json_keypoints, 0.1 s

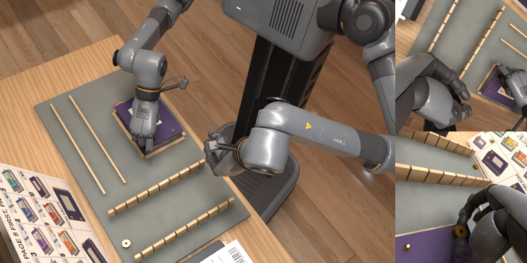R 431 -112 45, 2 1 -100, 88 47 2, 7, tips 17 29 108, 25 59 109, 6 45 64, -14 42 57. L 432 85 257, -50 -79 -36, -34 -20 92, 5, tips 17 -36 124, 24 -58 124, 6 -58 124, -14 -58 121. Camera 903 357 1091, -47 -31 -83, -63 77 6
{"right": {"points": [429.4, -113.1, 165.3, 419.7, -118.1, 45.0, 443.1, -105.6, 45.5], "thumb": [17.2, 28.9, 107.7], "index": [25.1, 59.4, 109.4], "middle": [5.6, 44.6, 63.7], "ring": [-13.5, 42.5, 56.5]}, "left": {"points": [491.3, 179.6, 300.0, 427.5, 82.1, 268.8, 436.0, 87.3, 245.4], "thumb": [16.7, -35.8, 123.6], "index": [24.5, -57.6, 124.3], "middle": [5.6, -57.9, 124.5], "ring": [-13.5, -57.9, 121.3]}}

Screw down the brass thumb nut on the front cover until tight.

{"right": {"points": [429.8, -112.8, 165.9, 419.0, -118.6, 45.6, 444.8, -104.8, 46.2], "thumb": [17.3, 27.3, 107.5], "index": [25.1, 61.4, 109.4], "middle": [5.6, 44.7, 63.6], "ring": [-13.4, 42.5, 57.1]}, "left": {"points": [491.3, 180.0, 300.2, 427.5, 82.4, 269.0, 436.1, 87.6, 245.6], "thumb": [17.3, -36.4, 123.2], "index": [24.3, -57.0, 124.5], "middle": [5.6, -58.0, 124.5], "ring": [-13.9, -57.8, 121.3]}}
